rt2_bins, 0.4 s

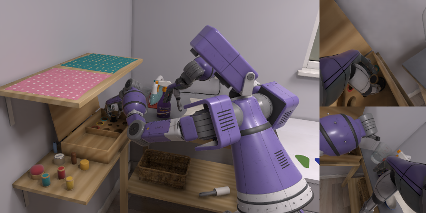R 413 76 183, 0 0 -100, 100 0 0, 96, tips 15 -12 123, 21 106 124, 4 106 125, -13 107 122. L 687 256 53, 6 4 -100, -78 -62 -7, 25, tips 16 -25 125, 24 -65 126, 7 -65 126, -10 -43 55. Base. Camera -486 836 676, 73 -56 -40, -58 -81 6

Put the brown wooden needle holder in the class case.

0 128 128 128 128 128 128 0 128 128 128 128 128 128 128 128 128 128 128 128 128 128 128 128 128 128 164 128 129 128 128 124 128 128 124 128 128 131 134 128 128 128
